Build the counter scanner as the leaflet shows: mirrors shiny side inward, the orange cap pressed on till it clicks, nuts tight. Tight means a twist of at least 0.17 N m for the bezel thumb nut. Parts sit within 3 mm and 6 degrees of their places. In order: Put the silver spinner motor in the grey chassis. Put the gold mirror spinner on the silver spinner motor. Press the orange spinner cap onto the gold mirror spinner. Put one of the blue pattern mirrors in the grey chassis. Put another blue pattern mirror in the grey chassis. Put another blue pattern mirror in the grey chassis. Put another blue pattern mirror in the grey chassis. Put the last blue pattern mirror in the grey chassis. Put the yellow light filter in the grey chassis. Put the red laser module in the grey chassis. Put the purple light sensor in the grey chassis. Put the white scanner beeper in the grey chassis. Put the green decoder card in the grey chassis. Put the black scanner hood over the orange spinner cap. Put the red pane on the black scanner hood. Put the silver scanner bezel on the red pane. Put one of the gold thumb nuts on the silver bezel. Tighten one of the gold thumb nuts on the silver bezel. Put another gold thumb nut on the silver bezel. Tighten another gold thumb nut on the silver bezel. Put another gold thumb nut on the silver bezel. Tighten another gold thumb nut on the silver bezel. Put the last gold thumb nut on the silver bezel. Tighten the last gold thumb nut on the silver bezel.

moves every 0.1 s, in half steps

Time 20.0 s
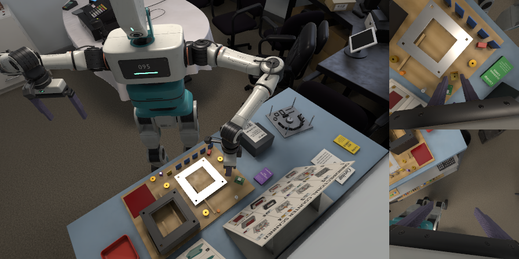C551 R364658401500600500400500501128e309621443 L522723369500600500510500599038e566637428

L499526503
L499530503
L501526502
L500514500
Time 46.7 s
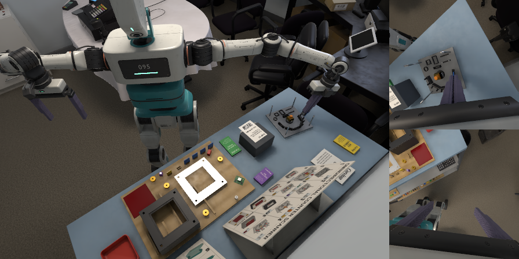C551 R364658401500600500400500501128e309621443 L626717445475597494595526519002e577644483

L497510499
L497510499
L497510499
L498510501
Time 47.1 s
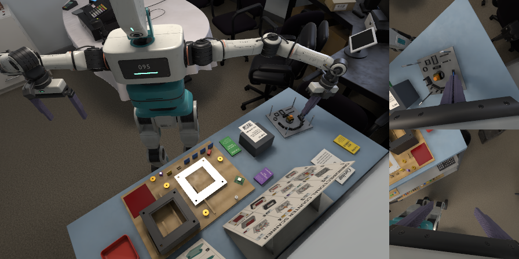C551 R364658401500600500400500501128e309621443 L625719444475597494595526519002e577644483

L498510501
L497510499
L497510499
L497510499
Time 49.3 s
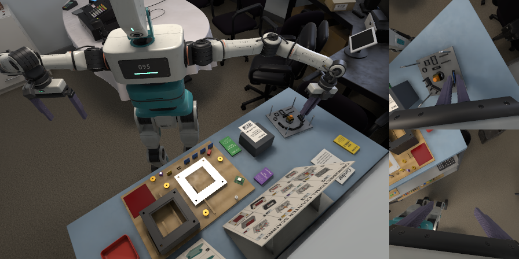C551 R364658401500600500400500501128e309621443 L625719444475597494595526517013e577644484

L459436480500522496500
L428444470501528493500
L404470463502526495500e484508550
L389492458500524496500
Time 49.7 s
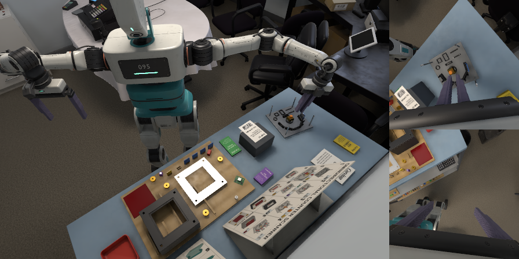C551 R363658401500600500400500501128e309620443 L611708438479598500598521500013e574643494

L383500454498524496500
L378502454499524498500e495506513
L378502452499524498500
L379502451499524498500
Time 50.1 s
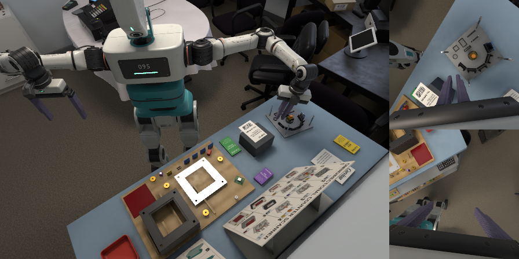C551 R363658401499600500400499501128e309620443 L586708428484599503597516482013e573644498

L379502451499524498500
L378500452499524498500e513498460
L378502452497524499500e515500448
L379502451497524499500e517492432
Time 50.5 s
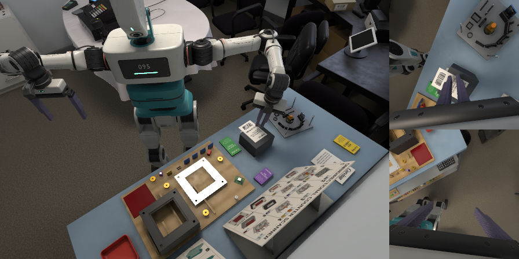C551 R363658401499600500400499501128e309621443 L560708418489599505593512464013e575643490

L379502451497524499500e515486413
L378502452499524498500e512488401
L378500452497524497500
L379500451497524497500
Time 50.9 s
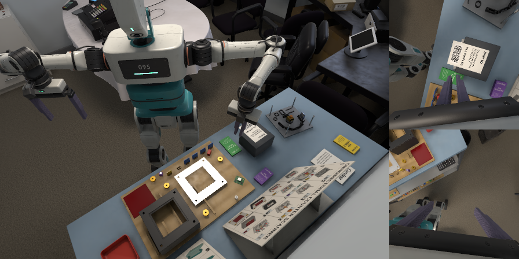C551 R364658401499600500400499501128e309621443 L537709409492600505586509450013e578640468

L379502451497522499500
L379502451497522499500e466478364
L379500451497524497500
L381500450495524498500
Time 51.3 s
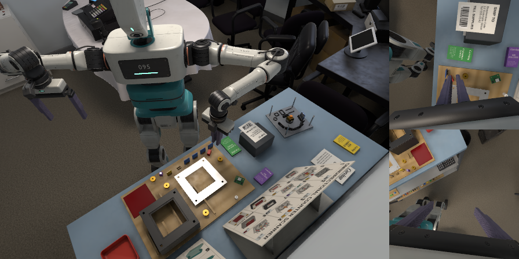C551 R364658401499600500400499501128e309621443 L508708397497600504574505433013e571636438

L379502451495524498500
L384506451495524498500
L390520455495524498500
L411532464497520499500
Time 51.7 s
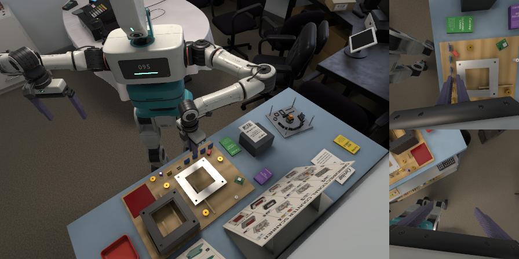C551 R363658401499600500400499501128e309621443 L482710386500600501561501421013e552635412

L449540478498510501500e451512460
L478534490
L496518495
hold
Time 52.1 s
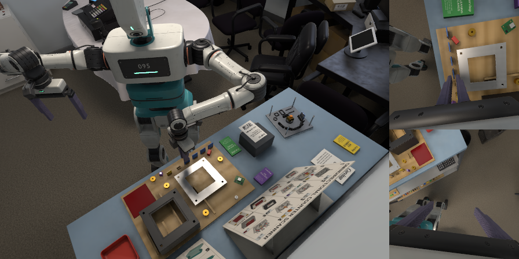C551 R364658401500600500400500501128e309620443 L475717383500600500557500418013e545637407

hold
hold
L501512502
L502526504
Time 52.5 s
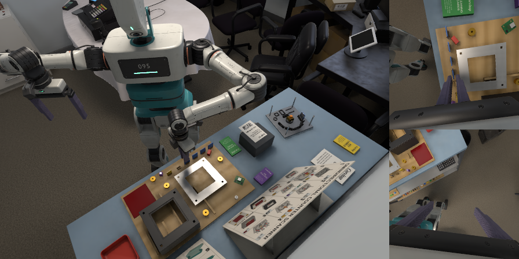C551 R364658401500600500400500501128e309620443 L475718383500600500557500418013e545638407

L502530504500498500500
L500524500
L500514500
hold
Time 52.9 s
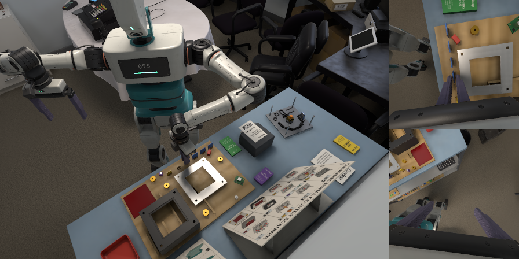C551 R364658401500600500400500501128e309620443 L475723384500600500558500419013e545641407

hold
L500500500
L500500500500500500487
hold
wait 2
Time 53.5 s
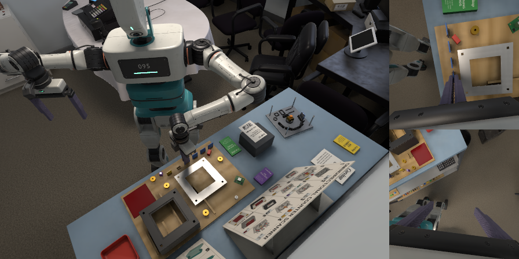C551 R364658401500600500400500501128e309620443 L475723384500600500558500419002e545641407

hold
hold
L500498500
L499488498
L500474500
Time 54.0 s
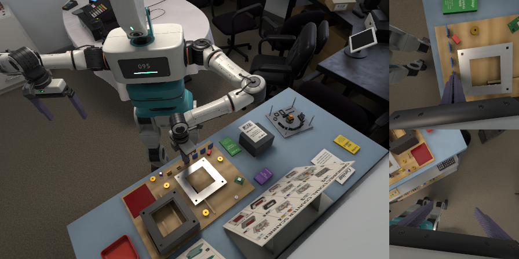C551 R364658401500600500400500501128e309620443 L475722384500600500558500419002e545640407

L503454501500498500500
L510436502501496502500
L533418512505492502500
L561414520506488504500
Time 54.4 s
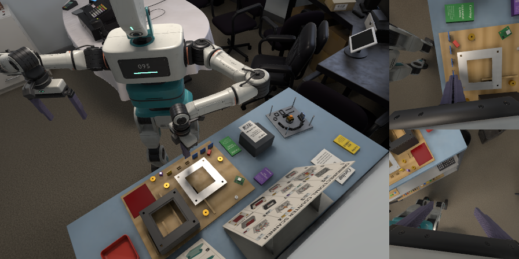C551 R363658401500600500400500501128e309620443 L479709385499600501561502421002e550634410

L592440526506488504500
L613472535506490504500
L622490537506492504500
L625498538505492502500
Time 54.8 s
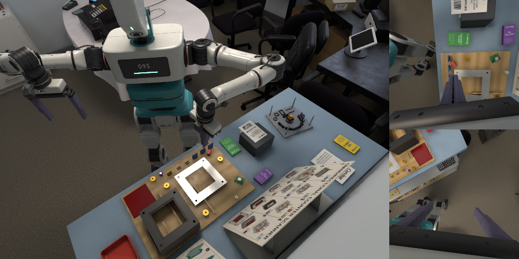C551 R364658401500600500400500501128e309620443 L501700392494600504567507426002e567634431

L625502538507490501500
L624502536507490501500
L624502536505490502500
L624502536503492503500
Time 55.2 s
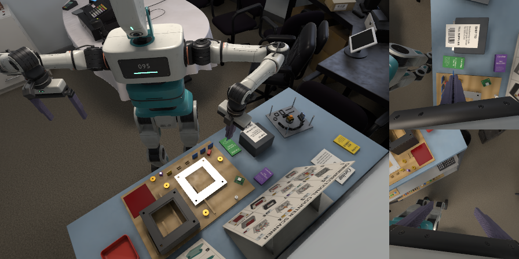C551 R364658401500600500400500501128e309620443 L528700400491599507572511431002e577637457

L624502536505492502500e509516594
L626502536505490502500e502518577
Re501502497 L626500536505490502500e498518566
L624500536504492500500
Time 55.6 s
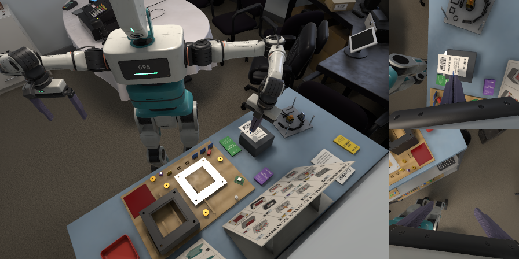C551 R364658401500600500400500501128e309621443 L555700408487599509576516437002e578641475

L624502536503492501500
L626502536503490503500
L626500536505490502500
L625500534504492500500
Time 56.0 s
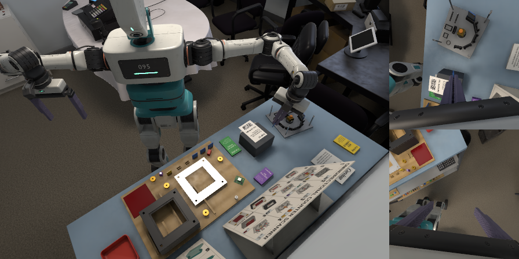C551 R364658401500600500400500501128e309621443 L582700416483598511579520443002e577642482

L625502534503492501500e501500487
L623502535504492500500e503500471
L614504532504492500500
L604506530504492500500
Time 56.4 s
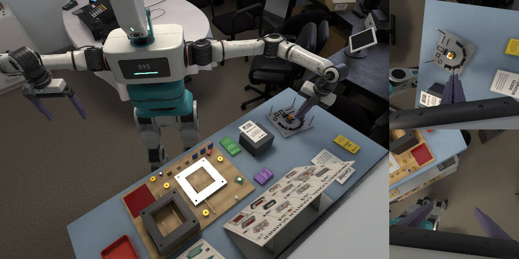C551 R364658401500600500400500501128e309621443 L608700424479597512582524448002e578641476

L590528529503492501500
L573560528503494501500
L550572525
L522562517
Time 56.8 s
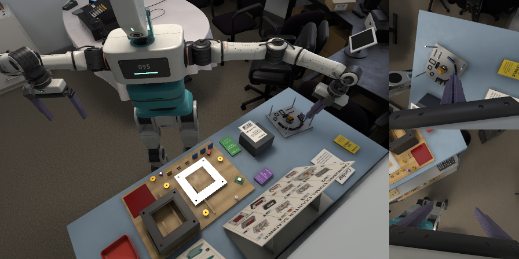C551 R364658401500600500400500501128e309621443 L622709430475596512584527453002e578640464

L503540507500500496500
L499518503
hold
hold
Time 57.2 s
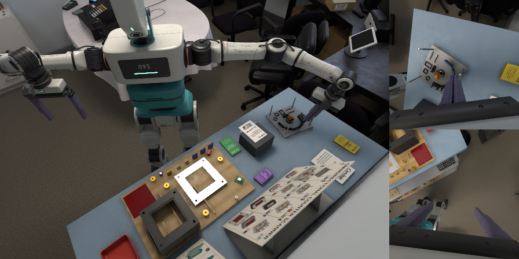C551 R363658401500600500400500501128e309621443 L624716432477597512584526453002e578641466

hold
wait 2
L497500499
L497504499
L498506501
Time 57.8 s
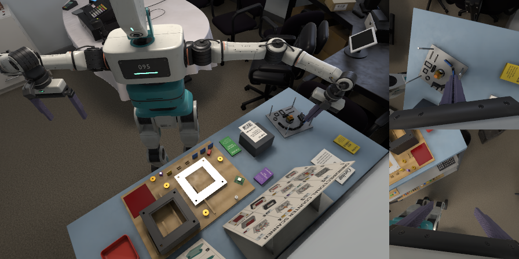C551 R364658401500600500400500501128e309621443 L623717431477597512584526453002e578641466

L499508503
L497510503
L496510502
L498510501
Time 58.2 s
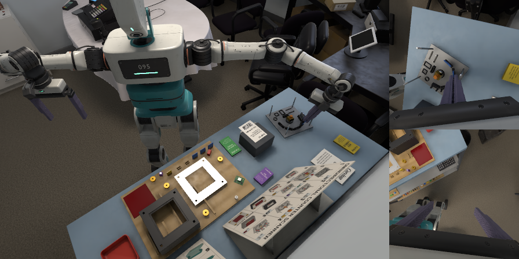C551 R364658401500600500400500501128e309621443 L623719432477597512584526453002e578641466

L498508501500498500500
L498508501
L499510503
L498510501
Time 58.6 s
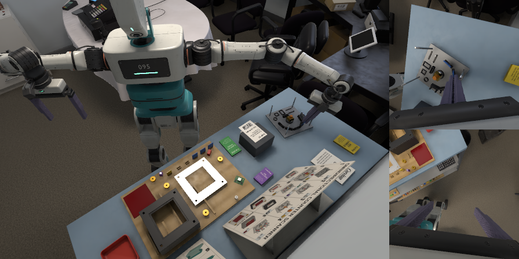C551 R364658401500600500400500501128e309621443 L622721432477597512585526454002e578641466

L498510501
L498508501
L498508501
L498506501
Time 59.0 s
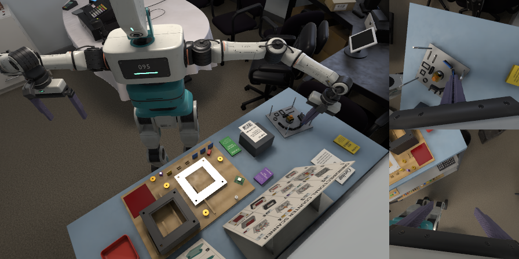C551 R364658401500600500400500501128e309621443 L622722432477597512585526453002e578641467

hold
hold
L500500500
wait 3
L500500500500500500515
L500500500500500500508
hold
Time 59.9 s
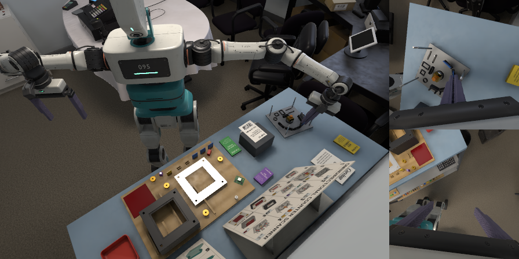C551 R364658401500600500400500501128e309621443 L622722432477597512585526453002e578641467

hold
hold
hold
hold
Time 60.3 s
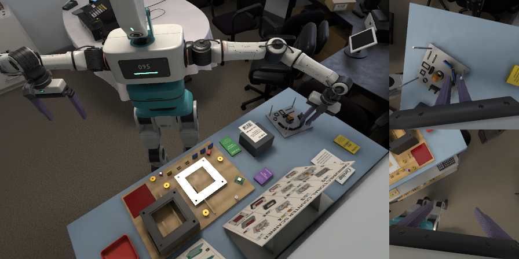C551 R364658401500600500400500501128e309621443 L622722432477597512585526453017e578641467

hold
hold
hold
L502492499
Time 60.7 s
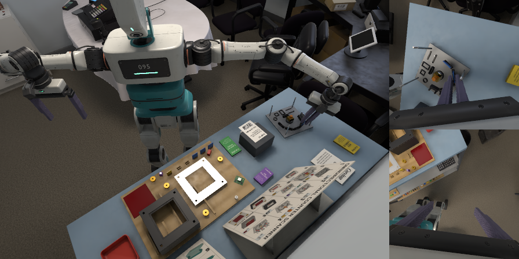C551 R364658401500600500400500501128e309621443 L622722432477597512585526453010e578641467

L505474496500502500500
L498450490499504498500
L477428477498508496500
L451426471496512495500
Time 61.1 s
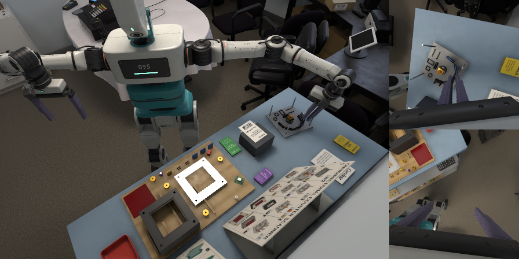C551 R364658401499600500400499501128e309621443 L621712430479597512583524450010e578640470

L419452469495512493500
L396480470498512494500
L383494469498510496500
L377500465497510499500
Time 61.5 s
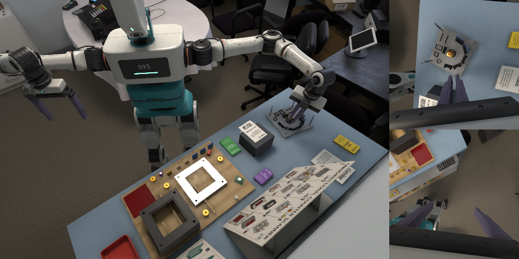C551 R364658401499600500400499501128e309621443 L597705422486598511579517442010e577640483

L374500464497510499500
L373500467497510499500
L373502467496510500500
L373502467496510500500
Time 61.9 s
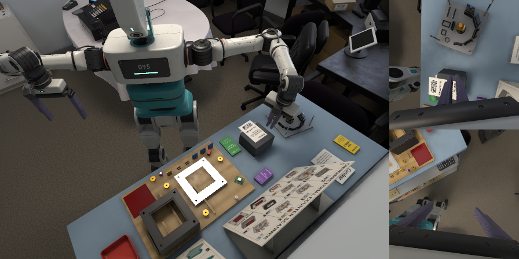C551 R364658401499600500400499501128e309621443 L570705414490599509575513435010e577639484

L372502465495510498500
L373502467497510497500
L373502467497510499500
L373502467496512500500
